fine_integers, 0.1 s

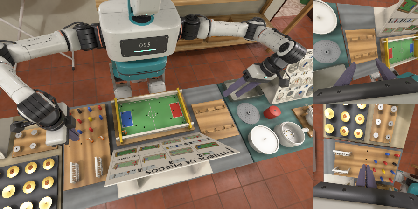R 438 -334 103, 0 0 -100, -100 1 0, 3. L 390 363 139, 0 -34 -94, 0 -94 34, 76. Base. Camera 672 -116 747, -43 18 -89, 23 97 8
43821,-33391,10314,-22103,22230,-4,342,39039,36318,13881,27976,36,56,7636,0,0,0

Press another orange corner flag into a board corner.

43721,-28999,11314,-22116,22260,2,42,39039,36332,13872,27972,36,55,7636,-1,2,0
